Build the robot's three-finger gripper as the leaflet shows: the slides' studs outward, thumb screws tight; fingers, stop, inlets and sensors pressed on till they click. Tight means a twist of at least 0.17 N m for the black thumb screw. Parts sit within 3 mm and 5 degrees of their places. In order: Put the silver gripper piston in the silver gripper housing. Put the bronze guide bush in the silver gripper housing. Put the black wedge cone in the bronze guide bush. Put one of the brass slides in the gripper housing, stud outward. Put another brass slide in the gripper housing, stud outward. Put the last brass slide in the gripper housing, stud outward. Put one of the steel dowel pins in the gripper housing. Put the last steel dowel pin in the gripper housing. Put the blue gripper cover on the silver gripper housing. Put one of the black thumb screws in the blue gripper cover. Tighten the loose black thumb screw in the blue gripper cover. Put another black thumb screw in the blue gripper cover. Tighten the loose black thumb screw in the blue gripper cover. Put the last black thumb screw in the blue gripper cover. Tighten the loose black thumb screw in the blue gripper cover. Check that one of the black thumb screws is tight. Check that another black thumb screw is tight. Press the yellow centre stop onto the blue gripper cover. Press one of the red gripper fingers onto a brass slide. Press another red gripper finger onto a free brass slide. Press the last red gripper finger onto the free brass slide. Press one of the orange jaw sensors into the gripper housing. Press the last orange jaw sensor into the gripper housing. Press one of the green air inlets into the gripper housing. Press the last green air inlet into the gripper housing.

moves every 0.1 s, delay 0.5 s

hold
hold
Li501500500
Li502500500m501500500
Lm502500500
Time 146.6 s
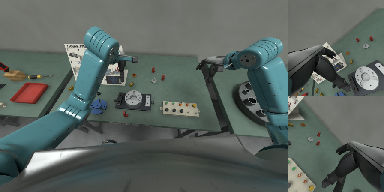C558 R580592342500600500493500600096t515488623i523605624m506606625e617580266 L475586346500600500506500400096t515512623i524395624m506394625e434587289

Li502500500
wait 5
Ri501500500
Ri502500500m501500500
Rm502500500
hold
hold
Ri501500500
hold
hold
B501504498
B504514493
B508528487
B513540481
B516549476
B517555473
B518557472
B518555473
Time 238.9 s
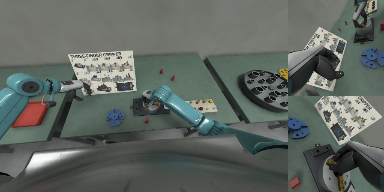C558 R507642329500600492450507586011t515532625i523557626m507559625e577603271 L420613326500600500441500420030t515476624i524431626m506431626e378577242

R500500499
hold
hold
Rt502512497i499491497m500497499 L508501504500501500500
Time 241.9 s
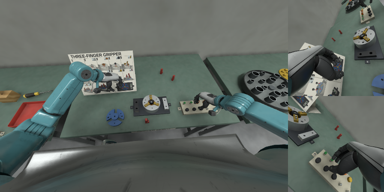C558 R589634321499600498482502598022t515528625i524565625m506565625e631564240 L459619344500600500428500431030t515476624i524431626m506431626e403590271

R513515506
R504510506500501499500
R501506503
hold
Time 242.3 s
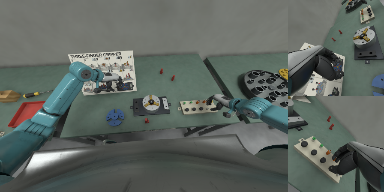C558 R610638320499600500491500600022t515528625i524565625m506565625e633555236 L459619345500600500428500431030t515476624i524431626m506431626e403590271

R500501500
hold
hold
hold
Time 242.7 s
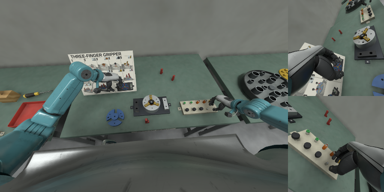C558 R616643322500600500493500600022t515528625i524565625m506565625e634555239 L459619344500600500428500431030t515476624i524431626m506431626e403590271

hold
hold
L499500500
hold
L499500500
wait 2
R497505501
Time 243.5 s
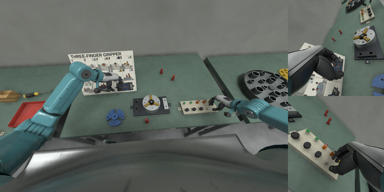C558 R616644322500600500493500600022t515528625i524565625m506565625e633556239 L459619344500600500428500431030t515476624i524431626m506431626e403590271

R494510501
R494514502
R496516502
R497515501
R499512500
